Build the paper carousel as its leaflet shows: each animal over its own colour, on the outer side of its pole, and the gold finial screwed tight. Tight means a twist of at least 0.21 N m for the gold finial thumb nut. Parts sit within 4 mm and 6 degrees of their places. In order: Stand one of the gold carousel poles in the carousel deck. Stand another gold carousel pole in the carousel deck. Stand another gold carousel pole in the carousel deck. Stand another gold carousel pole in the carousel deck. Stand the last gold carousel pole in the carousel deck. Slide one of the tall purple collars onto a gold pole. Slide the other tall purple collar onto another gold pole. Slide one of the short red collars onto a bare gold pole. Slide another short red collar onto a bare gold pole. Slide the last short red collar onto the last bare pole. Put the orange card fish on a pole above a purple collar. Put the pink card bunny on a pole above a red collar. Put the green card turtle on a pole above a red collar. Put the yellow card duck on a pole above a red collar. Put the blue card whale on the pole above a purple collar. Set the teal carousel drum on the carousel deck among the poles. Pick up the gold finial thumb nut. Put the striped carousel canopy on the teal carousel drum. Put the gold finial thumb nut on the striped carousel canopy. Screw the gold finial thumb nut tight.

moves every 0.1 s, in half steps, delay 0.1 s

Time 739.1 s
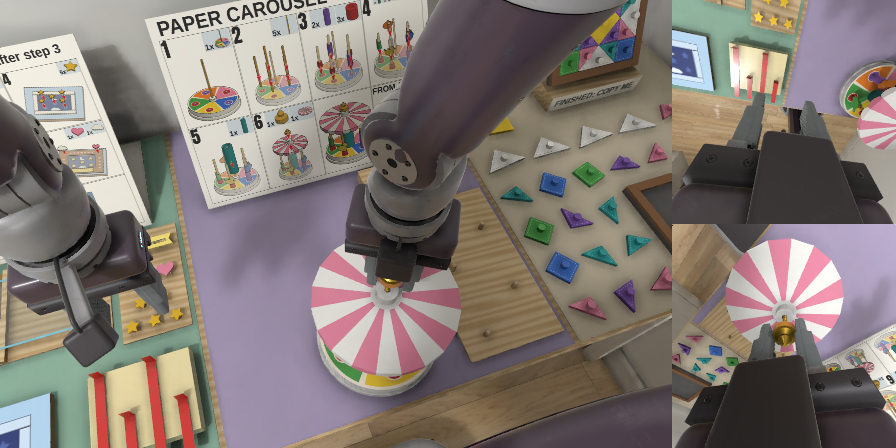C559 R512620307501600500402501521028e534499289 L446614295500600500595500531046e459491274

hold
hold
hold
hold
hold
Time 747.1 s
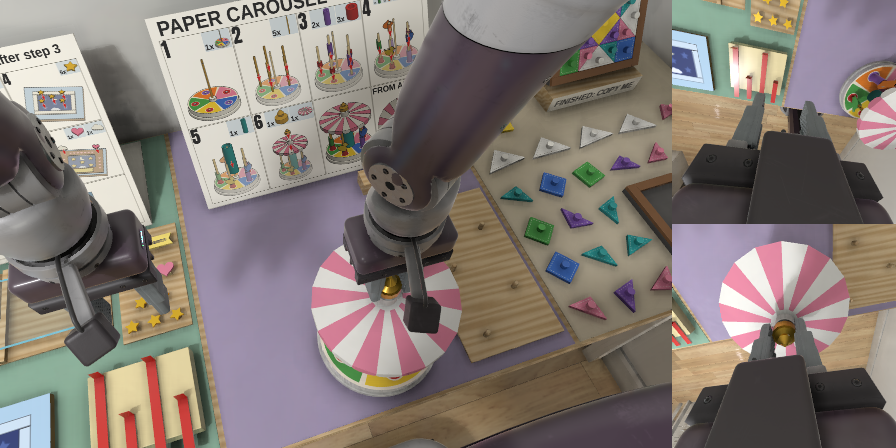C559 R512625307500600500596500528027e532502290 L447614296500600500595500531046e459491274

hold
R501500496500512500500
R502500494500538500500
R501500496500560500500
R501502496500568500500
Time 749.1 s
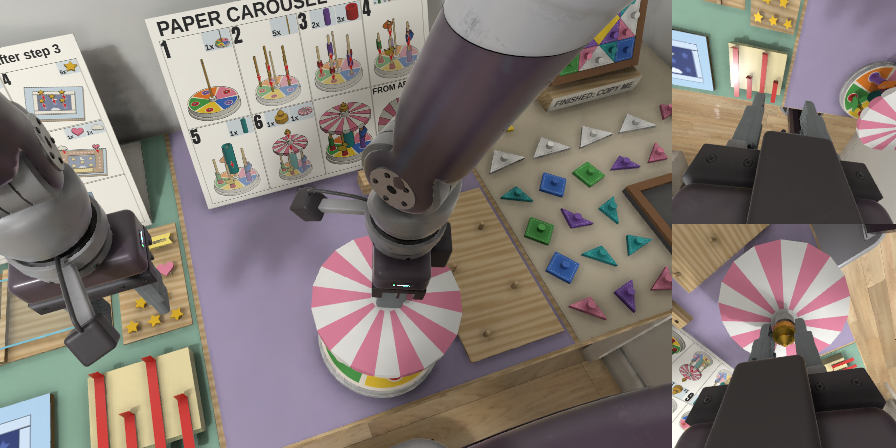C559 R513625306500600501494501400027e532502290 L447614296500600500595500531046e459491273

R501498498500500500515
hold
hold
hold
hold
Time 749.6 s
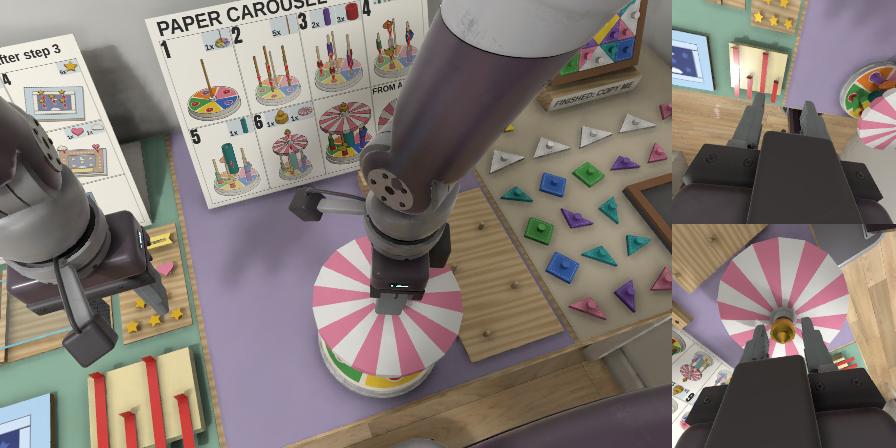C559 R512624306501600501493501400042e532502290 L446614295500600500595500531046e459491273

hold
hold
hold
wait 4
R502500499500498500500
R502500499500476500500
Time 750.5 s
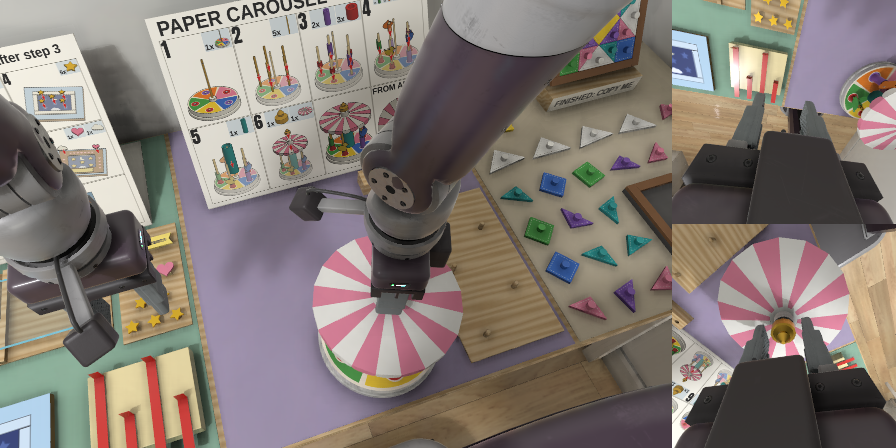C559 R512625306501600501494501400042e532502290 L447614295500600500595500531046e459491274

R502498501500452500500
R500498500500440500500
R501498498500436500500
R501498498500436500500
R501498498499436502500
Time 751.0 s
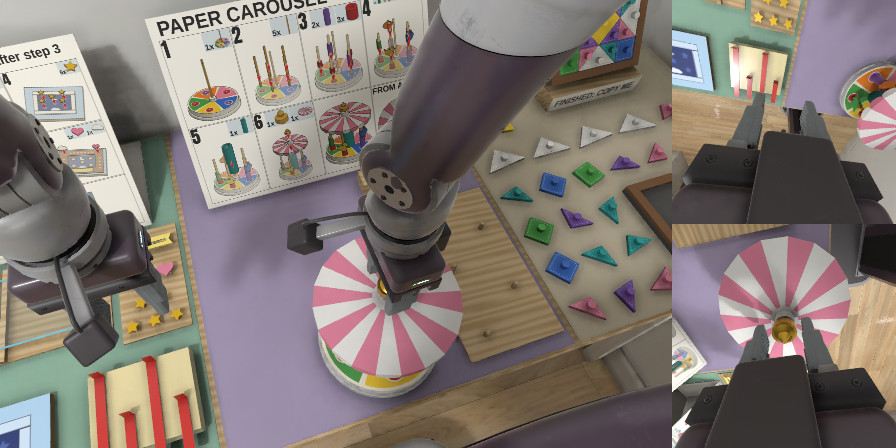C559 R512625306501600501539500408042e532502290 L447614295500600500595500531046e459491274

R502500499499438502500
R502500499500438500500
R502498501500436500500
R500498500500436500500
R502498499500438500500
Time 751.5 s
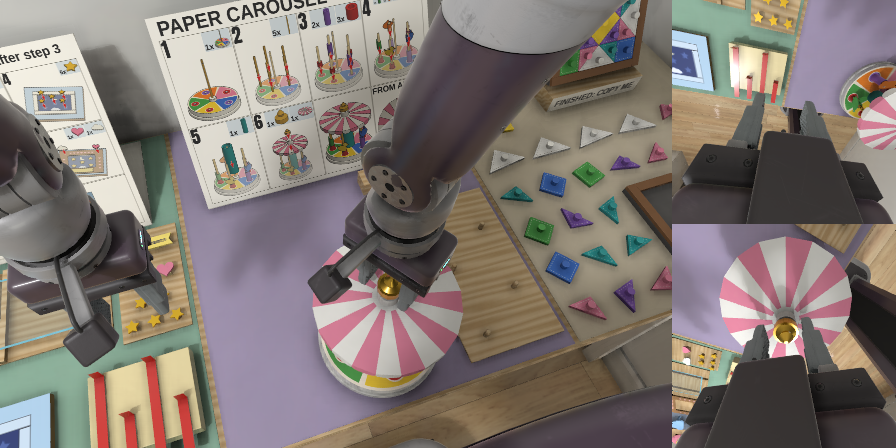C559 R512625306500600500583500444042e532502290 L447614295500600500595500531046e459491274

R502498499500438500500
R502498499500436500500
R502500499500436500500
R502500499500436500500
R502498499500438500500
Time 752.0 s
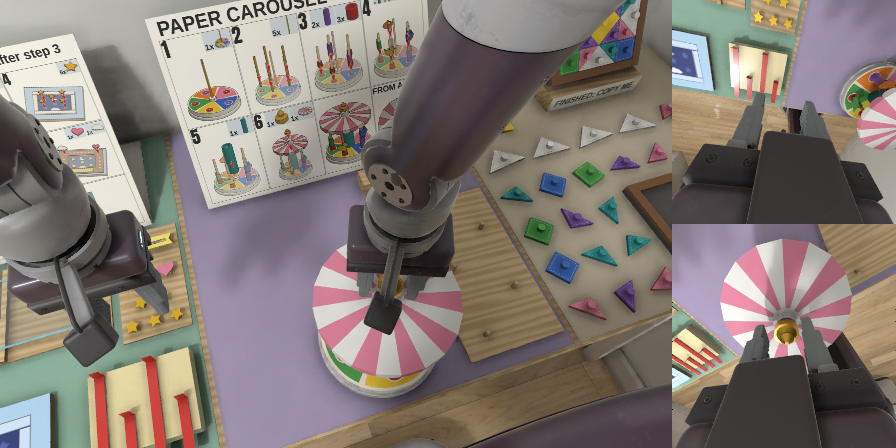C559 R512625306500600500600500499042e532502291 L447614295500600500595500531046e459491274

R502498499500438500500
R502498499500436500500
R502498499500436500500
R501498498500436500500
R501500498500436500500
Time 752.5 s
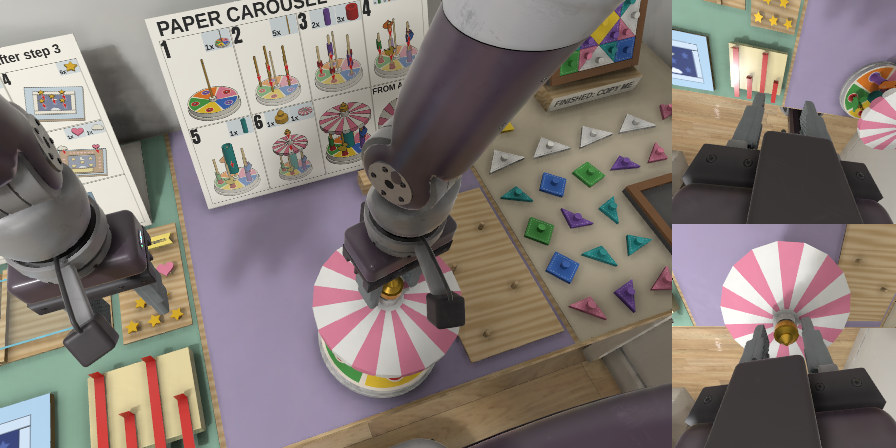C559 R512624306500600500581500559042e532502291 L447614295500600500595500531046e459491274

R502500499500438500500
R504498499500438500500
R502498499500438500500
R502498499500436500500
R502498499500436500500
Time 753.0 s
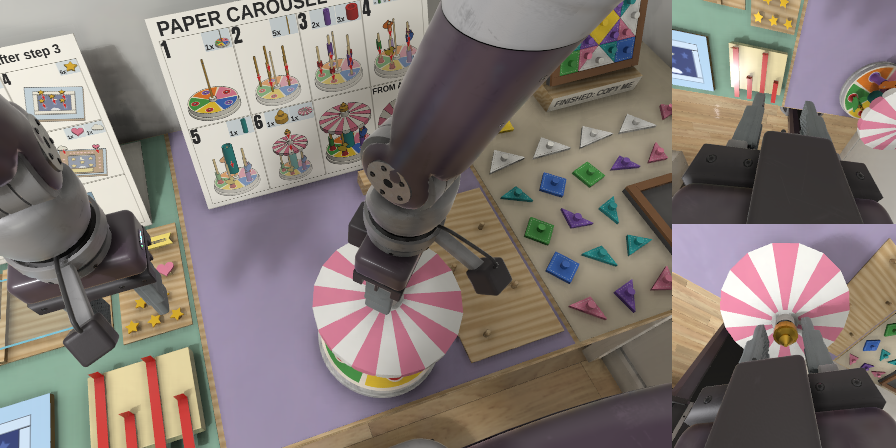C559 R512625306500600499535501594042e532502291 L447614295500600500595500531046e459491274

R502498499500440500500
R502500499500460500500
hold
hold
hold
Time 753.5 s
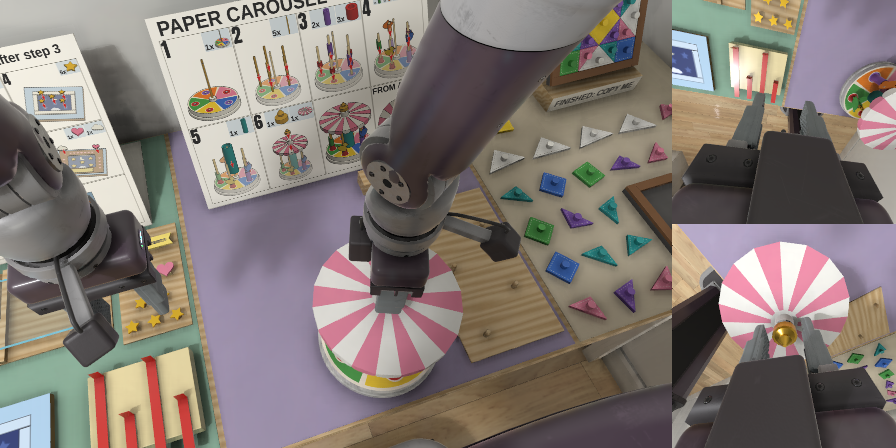C559 R513625306500600499506501600042e532502291 L447614295500600500595500531046e459491274

R501498498
hold
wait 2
R502498499500500500495
hold
R502498499500500500495
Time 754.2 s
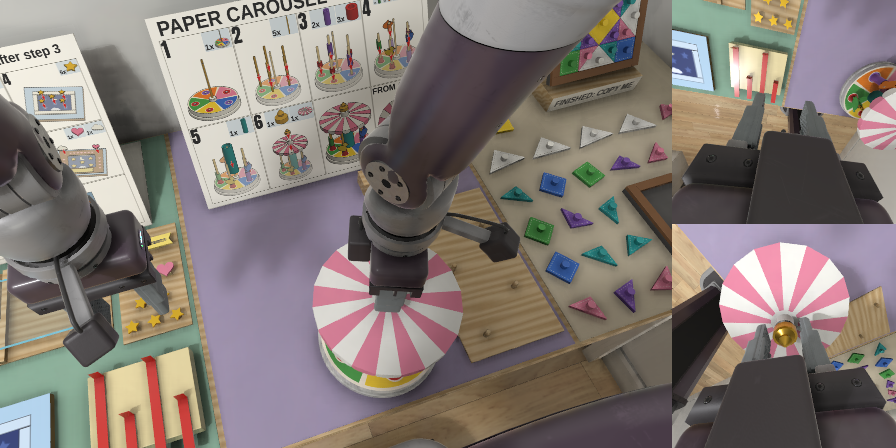C559 R512625306500600499507501600037e532502291 L447614295500600500595500531046e459491274

hold
R502500499500500500495
hold
R502498499500500500495
hold
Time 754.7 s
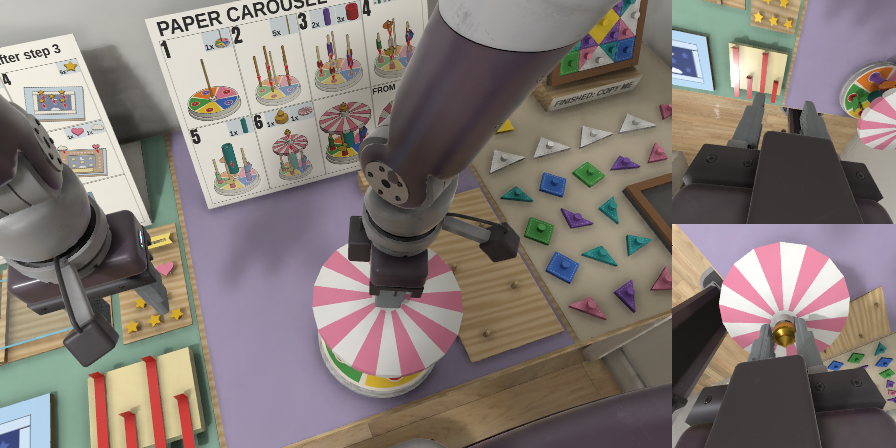C559 R512625306500600499507501600027e532502291 L447614295500600500595500531046e459491274

hold
hold
R502498499500500500495
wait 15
R502498499500514500500
R502498499500546500500
R502498499500572500500
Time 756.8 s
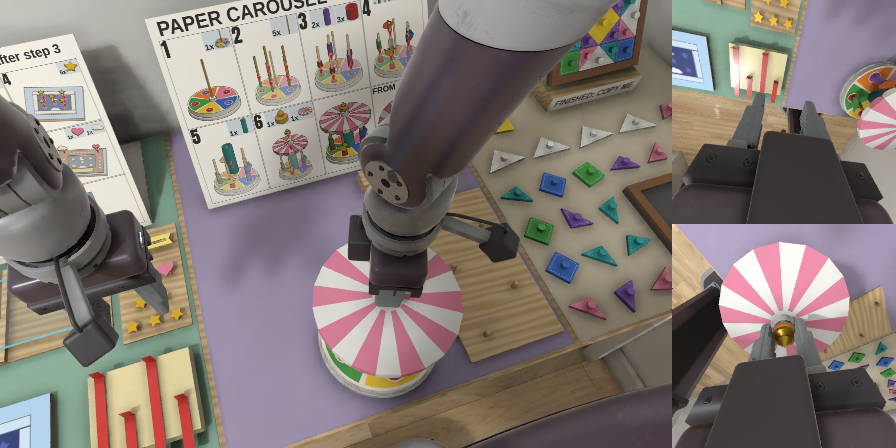C559 R512625306501600499510501599027e532502291 L447614295500600500595500531046e459491274

R503498497502580501500
R503498497502582501500
R501498496500582500500
R501498498500582500500
R501498498500582500500
